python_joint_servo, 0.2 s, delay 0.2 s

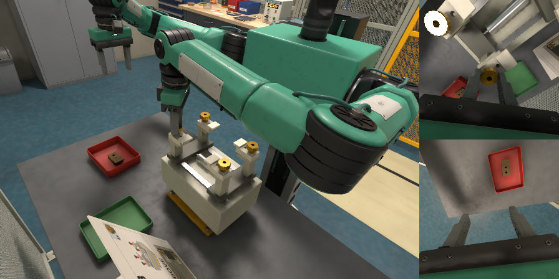R joints 102 79 -76 116 -76 112 -48, 440 -437 329, 0 0 -100, 100 -4 0, 68. L joints 99 1 -84 97 -80 95 -135, 441 -135 265, 0 0 -100, 79 61 0, 29. Torso joints 593. Base. Camera 772 279 631, -59 -52 -61, -70 71 7
right.servo_j([1.773, 1.382, -1.318, 2.028, -1.328, 1.954, -0.835])
right.gripper.move(0.068)
left.servo_j([1.735, 0.015, -1.462, 1.701, -1.402, 1.655, -2.352])
left.gripper.move(0.029)
torso.move(0.593)
base.move(0.000, 0.000, 0.000)

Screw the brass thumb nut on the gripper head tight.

right.servo_j([1.774, 1.381, -1.318, 2.029, -1.328, 1.955, -0.834])
left.servo_j([1.730, 0.015, -1.460, 1.701, -1.400, 1.662, -2.414])
left.gripper.move(0.000)
